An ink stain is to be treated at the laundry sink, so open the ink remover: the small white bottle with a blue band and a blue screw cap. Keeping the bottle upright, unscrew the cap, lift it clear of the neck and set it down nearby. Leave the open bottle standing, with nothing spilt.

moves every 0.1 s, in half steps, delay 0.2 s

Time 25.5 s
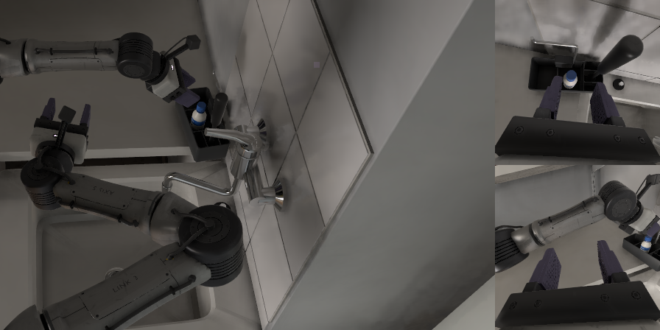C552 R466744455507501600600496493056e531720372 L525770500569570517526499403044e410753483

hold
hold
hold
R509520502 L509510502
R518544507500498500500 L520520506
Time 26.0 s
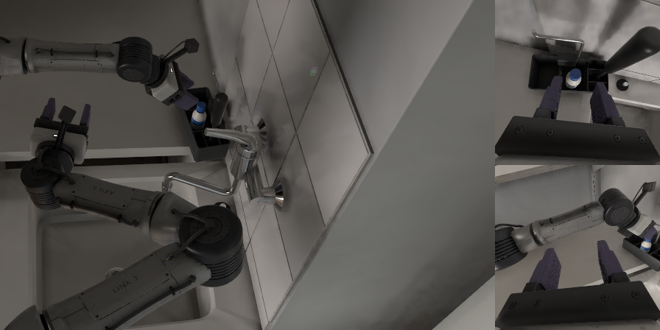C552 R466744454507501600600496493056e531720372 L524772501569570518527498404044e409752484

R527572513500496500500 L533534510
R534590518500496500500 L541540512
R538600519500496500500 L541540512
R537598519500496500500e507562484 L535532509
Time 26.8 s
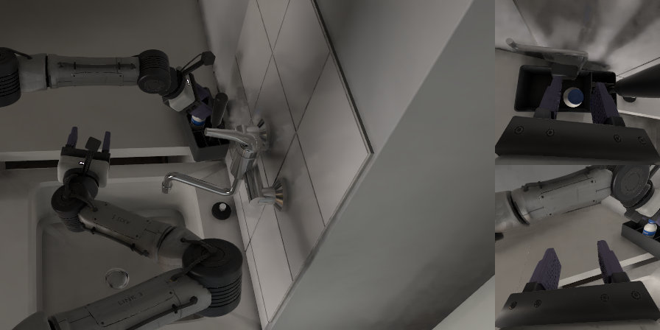C552 R476772460503501600600496497056e534741367 L536783504569570518526498404044e422755475

hold
L500500500500500500460
L500500500500500500460
L500500500500500500460
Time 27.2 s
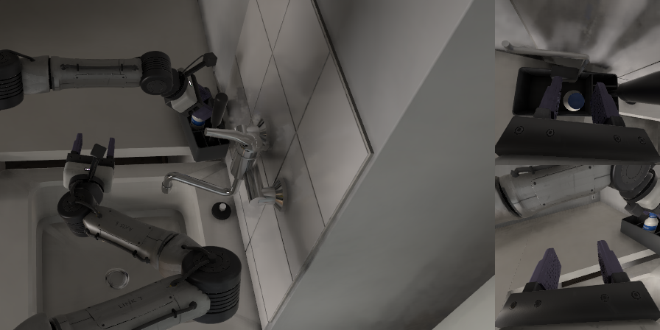C552 R477775461503501600600496497056e534742366 L536784505569570518526498404044e423755475

hold
hold
L500500500500500500465
hold
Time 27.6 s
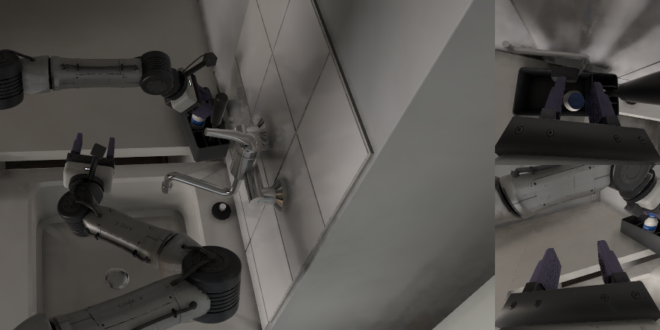C552 R477775461503501600600496497056e534742366 L536784505569570518526498404026e423755475

hold
L500498500
L500490500
L500478500
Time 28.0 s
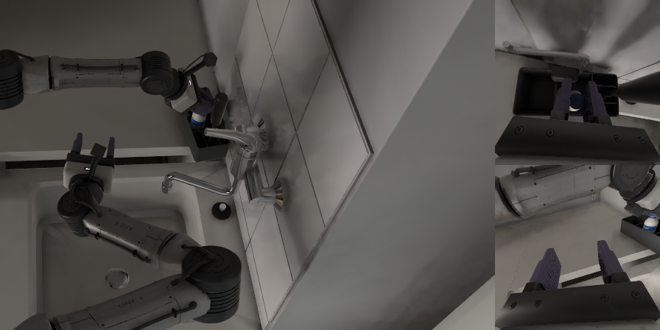C552 R477775461503501600600496497056e534742366 L536784505569570518526498404020e423755475

L500456500
L500438500
L500430502
L500434502
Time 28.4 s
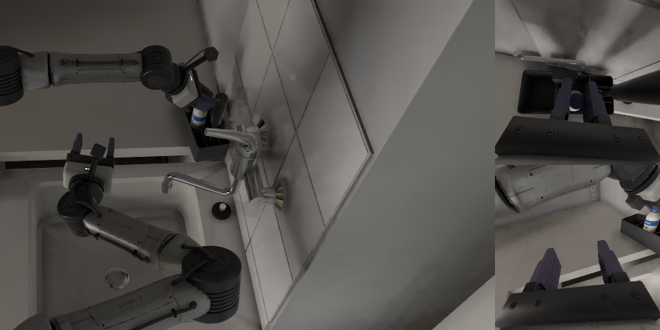C552 R477775461503501600600496497056e534742366 L536776504569570518527498404020e422751476

L502448500
L502466500
L500484500
hold
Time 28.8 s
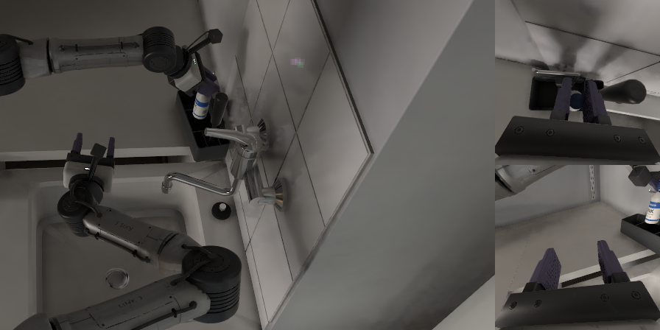C552 R477775461503501600600496497056e534742366 L536765505569570518526498404020e423746477

hold
hold
R500506508 L483500497
R499516516 L462500495
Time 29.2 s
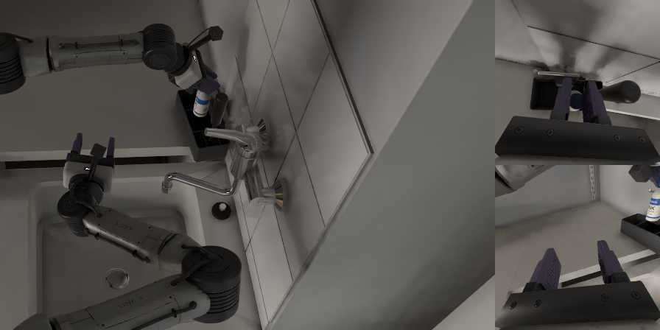C552 R477775461503501600600496497056e534742366 L536764505569570518526498404020e423746477

R496530531 L432502495e425512542
R494540542 L409506492e402514548
R496546550 L396514490e391518545
R496548552 L394520489
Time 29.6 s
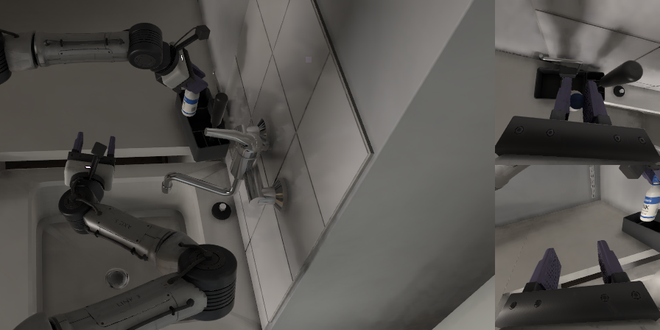C552 R477780466503501600600496497056e532747370 L524765503569570518527499404020e409748485

R498550551 L396532488
R497550554 L398540488
R497546554e464528534 L398544488
R499542555 L400542490
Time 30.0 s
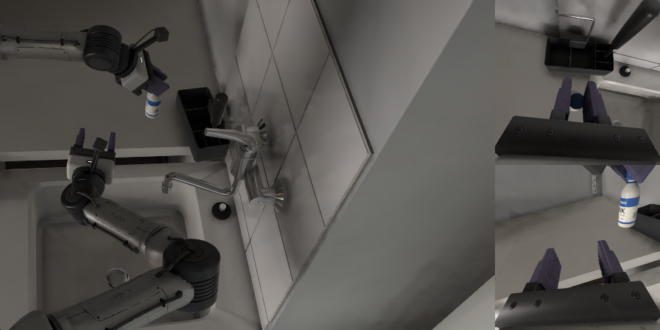C552 R476790477503501600600496497056e525754376 L502770501569570518527499404020e387753490

R501534557 L406544490
R502526559 L416542490
R501520557 L442542493e438506496
R501514553 L469536496
